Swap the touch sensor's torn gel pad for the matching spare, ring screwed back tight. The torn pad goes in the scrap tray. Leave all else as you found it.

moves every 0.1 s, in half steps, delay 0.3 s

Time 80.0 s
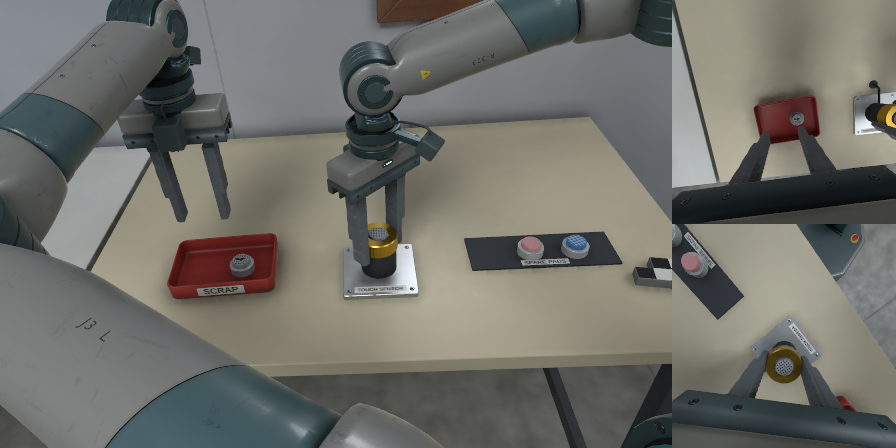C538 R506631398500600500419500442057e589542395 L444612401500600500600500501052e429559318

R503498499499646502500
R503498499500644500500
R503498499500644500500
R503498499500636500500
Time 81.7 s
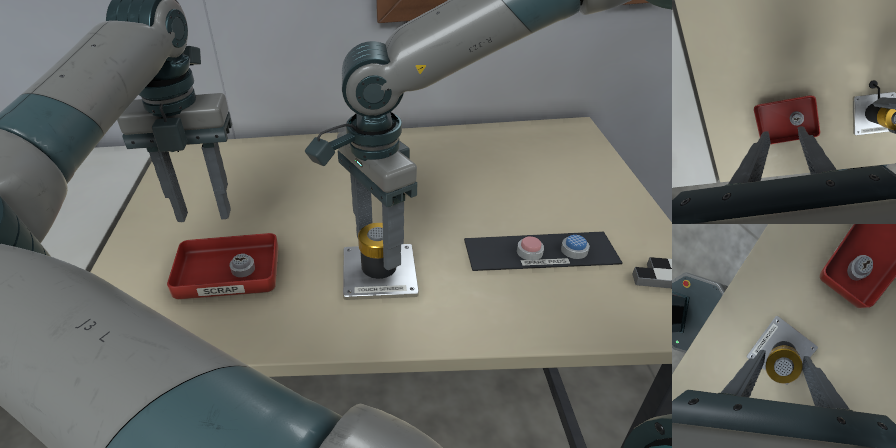C538 R506631398500600500447500584068e586531389 L444612401500600500600500501052e429559318

R503496499502378501500
R503498499500378500500
R503498499500378500500
R502498501500378500500
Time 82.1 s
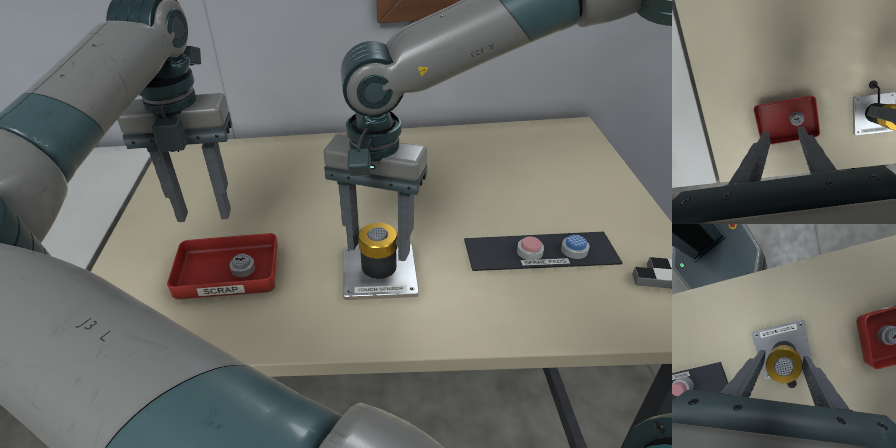C538 R506631398500600500405500531068e588536392 L444612401500600500600500501052e429559318

R502498501500378500500
R503498499500384500500
R503498499500416500500
hold
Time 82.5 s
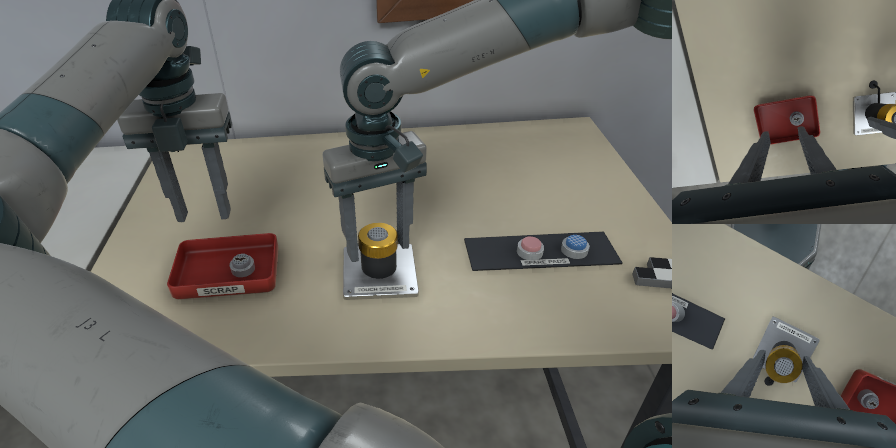C538 R506631398500600500407500463068e589541394 L444612401500600500600500501052e429559318

R503498499500482500500
R503498499500496500460
R503498499500498500460
R503498499500500500460
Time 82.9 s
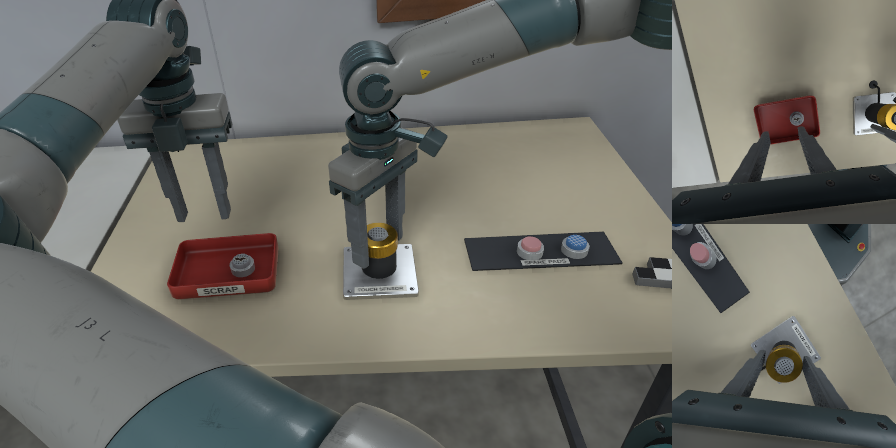C538 R506631398500600500432500426068e590544396 L444612401500600500600500501052e429559318

R503498499502500501490
R503498499502500501490
R503498499500500500490
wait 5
R503498499500540500500
R503498499500580500500e492484491
R503498499500612500500
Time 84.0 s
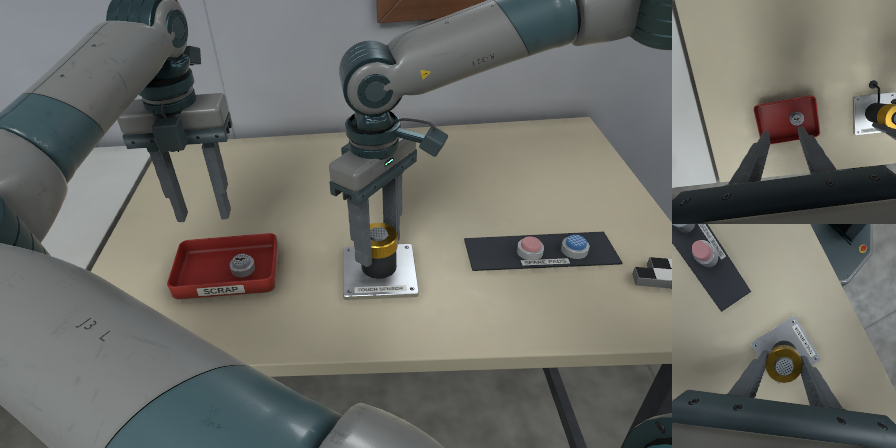C538 R506631398500600500433500425057e590544396 L444612401500600500600500501052e429559318

R503498499500622500500
R503498499500624500500
R503498499500626500500
R503498499500626500500
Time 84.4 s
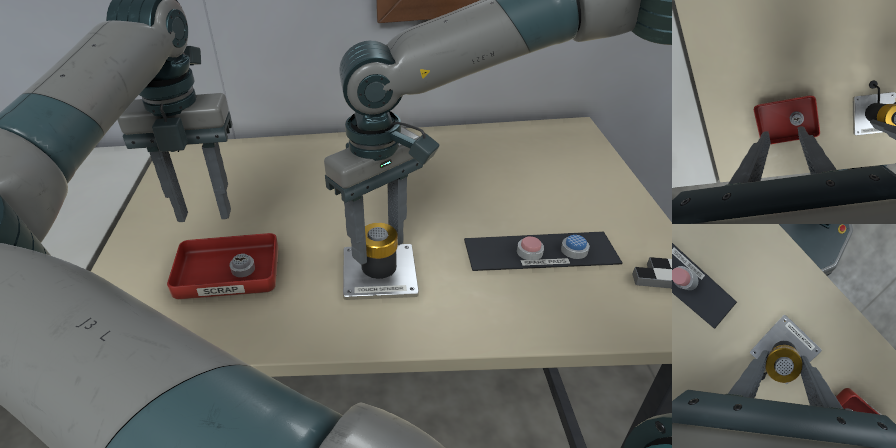C538 R506631398500600500412500452057e589542395 L444612401500600500600500501052e429559318

R503498499500624500500
R503498499500612500500
R503498499500596500500
R503498499500578500500
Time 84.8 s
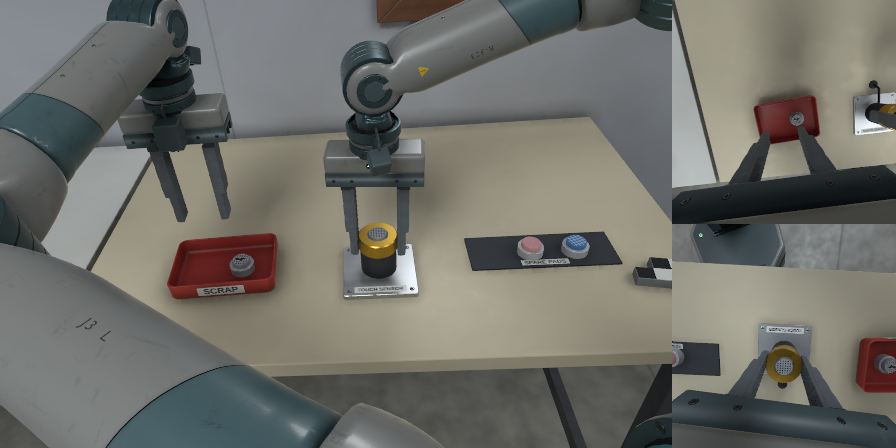C538 R506631398500600500402500520057e588537393 L444612401500600500600500501052e429559318

R503498499500562500500
R503498499500540500500
hold
hold
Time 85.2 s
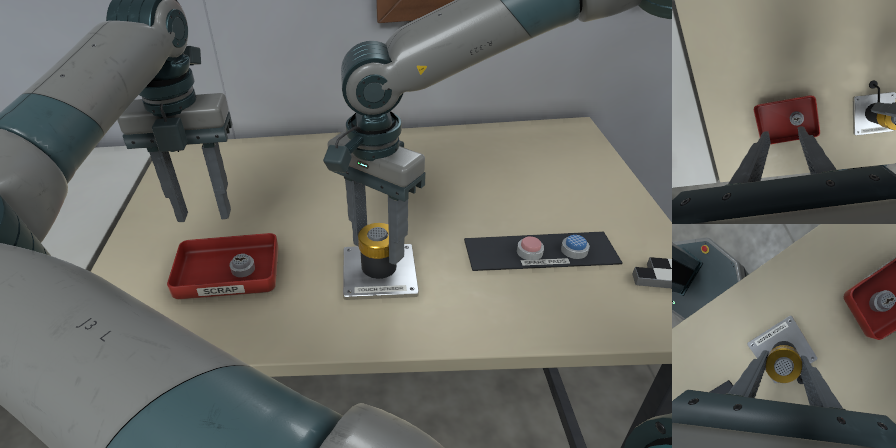C538 R506631398500600500429500570057e587534391 L444612401500600500600500501052e429559318

hold
hold
R503498499500506500518
hold
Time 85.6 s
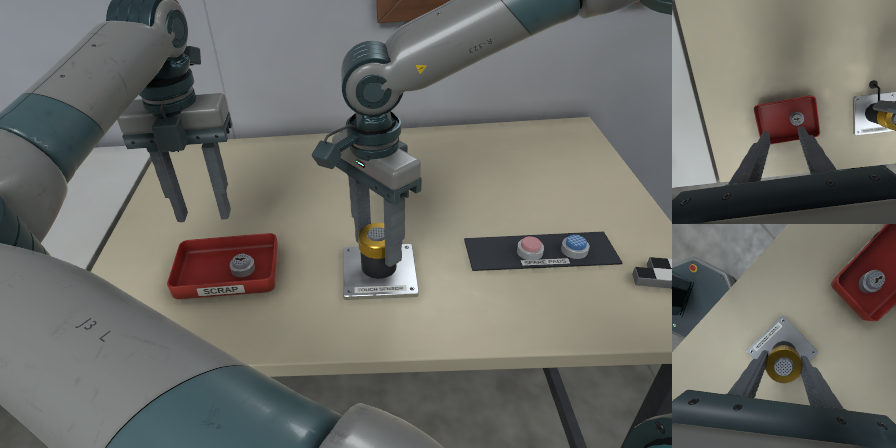C538 R506631398500600500440500580058e586533390 L444612401500600500600500501052e429559318

hold
R503498499
R503490499
R503476499
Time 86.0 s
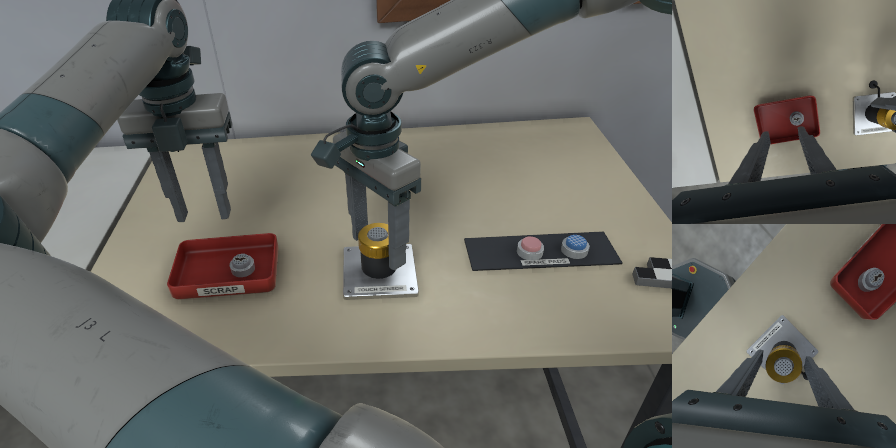C538 R506631398500600500442500581076e586533390 L444612401500600500600500501052e429559318

R503448499
R503414499
R503388499
R503374499
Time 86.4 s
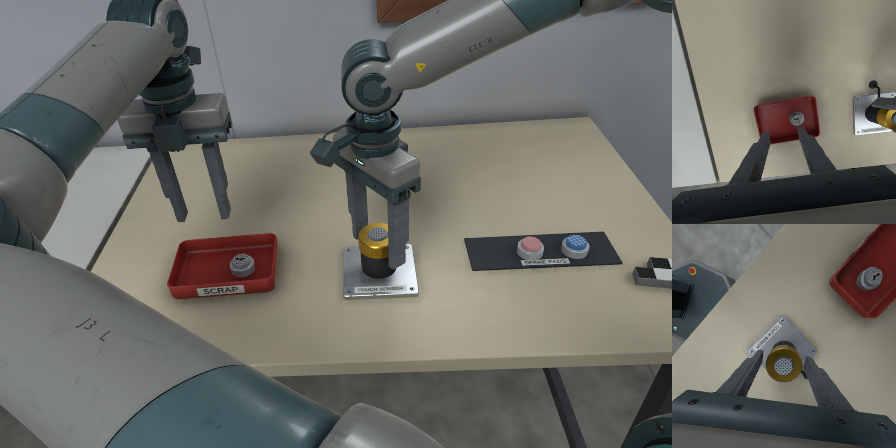C538 R506630398500600500442500582076e586532390 L444612401500600500600500501052e429559318

R503384499
R503408499
R503442499
R503470497
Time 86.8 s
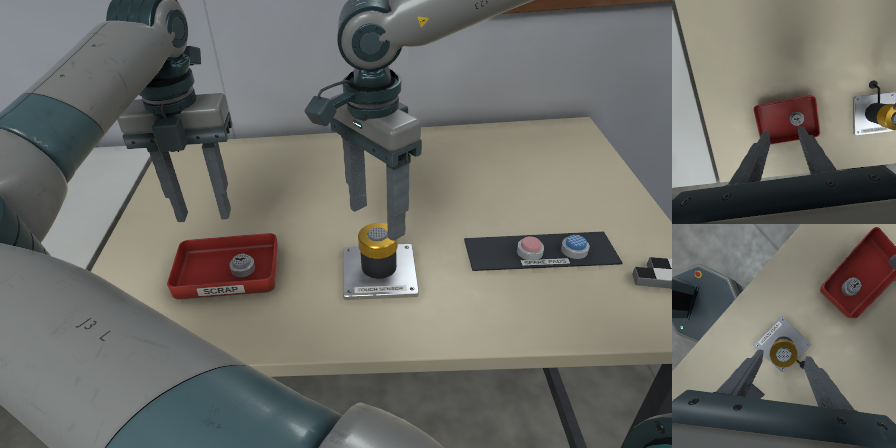C538 R506615398500600500443500582076e589524387 L444612401500600500600500501052e429559318

hold
hold
hold
hold
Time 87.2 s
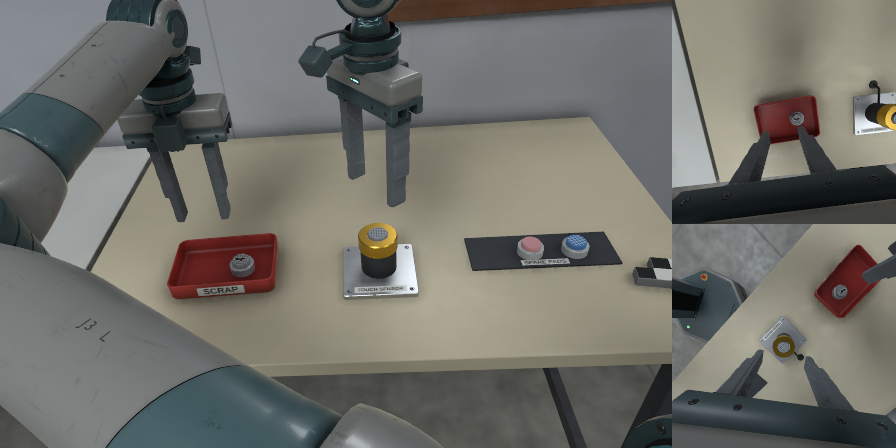C538 R506603398500600500442500582076e590519385 L444612401500600500600500501052e429559318

hold
hold
hold
hold
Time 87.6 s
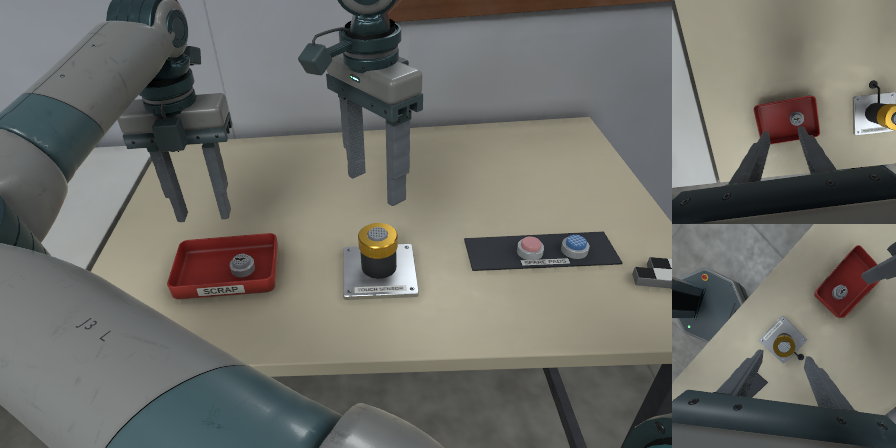C538 R507603398500600500442500582076e590519385 L444612401500600500600500501052e429559318

hold
hold
hold
hold
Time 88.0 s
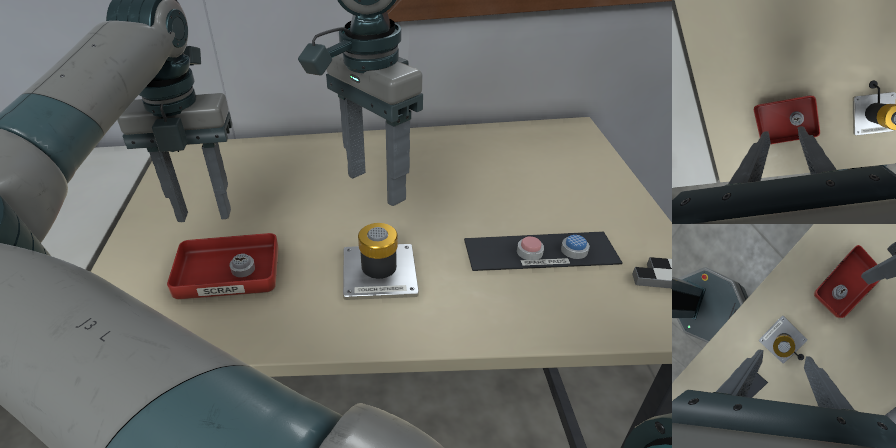C538 R507603398500600500442500582076e590519385 L444612401500600500600500501052e429559318

done
